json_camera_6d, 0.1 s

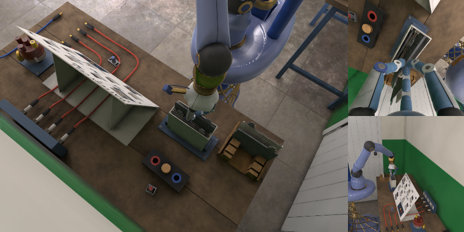R 64 -8 729, -8 44 90, 58 -71 40, 0, tips 0 -10 146, 5 4 145, -5 4 145. Base. Camera 1629, 7 -41 -91
{"arm": {"position": [0.064, -0.008, 0.729], "rotation": [-0.813, -0.547, 0.199, 0.578, -0.713, 0.398], "gripper": 0.000, "thumb": [0.000, -0.010, 0.146], "index": [0.005, 0.004, 0.145], "middle": [-0.005, 0.004, 0.145]}, "base": [0.000, 0.000, 0.000]}

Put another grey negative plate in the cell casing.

{"arm": {"position": [0.064, -0.007, 0.734], "rotation": [-0.813, -0.547, 0.200, 0.578, -0.712, 0.399], "gripper": 0.018, "thumb": [0.000, 0.010, 0.134], "index": [-0.018, -0.010, 0.126], "middle": [0.017, -0.010, 0.127]}, "base": [0.000, 0.000, 0.000]}
